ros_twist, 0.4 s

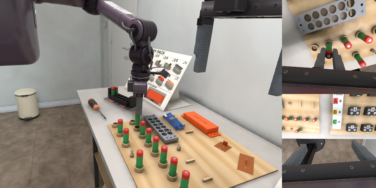R 364 -362 333, 0 0 -100, 0 -100 0, 110. L 449 35 92, 1 0 -100, -50 -87 0, 17. Base. Camera 118 -520 389, 49 81 -34, 86 -50 5

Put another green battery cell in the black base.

right_twist: {linear: {x: 0.000, y: -0.001, z: 0.000}, angular: {x: 0.00, y: 0.00, z: 0.00}}
right_gripper: {position: 0.110}
left_twist: {linear: {x: 0.016, y: 0.129, z: 0.174}, angular: {x: 0.00, y: 0.00, z: 0.00}}
left_gripper: {position: 0.000}
cmd_vel: {linear: {x: 0.000, y: 0.000}, angular: {z: 0.000}}
